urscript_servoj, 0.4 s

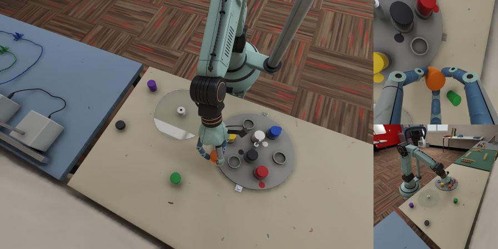R joints -13 2 102 19 39 15, 517 177 80, 34 34 -88, 92 -30 25, 33, tips 0 -26 146, 19 11 145, -23 14 147. Torso joints 57. Base. Camera 692 204 703, -34 -25 -91, -49 87 -6
servoj([-0.2338, 0.0426, 1.7797, 0.3303, 0.6811, 0.2547])
rq_move(195)
set_thumb([0.000, -0.026, 0.146])
set_index([0.019, 0.011, 0.145])
set_middle([-0.023, 0.014, 0.147])
set_torso([0.057])
set_base([0.000, 0.000, 0.0000])

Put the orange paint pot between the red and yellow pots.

servoj([-0.3542, 0.0565, 1.8053, 0.3357, 0.6642, 0.2055])
rq_move(221)
set_thumb([0.000, -0.012, 0.141])
set_index([0.008, 0.004, 0.140])
set_middle([-0.007, 0.000, 0.138])
